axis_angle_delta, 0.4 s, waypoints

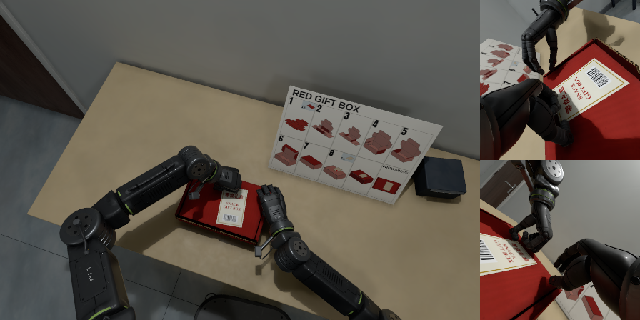R 502 38 106, 55 30 -78, 68 38 63, 16, tips 13 25 105, 18 53 105, 3 53 105, -10 54 102, -23 55 92. L 511 137 73, 0 4 -100, -13 99 4, 5, tips 13 -14 90, 16 -27 65, 5 -37 62, -8 -34 56, -18 -33 50. Base. Camera 220 43 1027, 38 8 -92, 21 -98 0

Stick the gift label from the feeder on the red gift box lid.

right position: 2.1 -0.4 -0.6; rotation: -0.04 0.21 0.98 7.0; gripper: 1.5; thumb: 0.0 0.0 0.0; index: 0.0 -0.1 0.0; middle: 0.0 0.0 0.0; ring: 0.0 -0.1 0.0; little: -0.1 0.0 0.0
left position: 0.0 0.0 -0.2; rotation: -0.80 0.59 -0.11 0.1; gripper: 0.7; thumb: 0.0 0.1 0.0; index: 0.0 0.0 0.0; middle: 0.0 0.0 0.1; ring: 0.0 0.0 0.0; little: 0.1 0.0 -0.1
base: 0.0 0.0 0.0
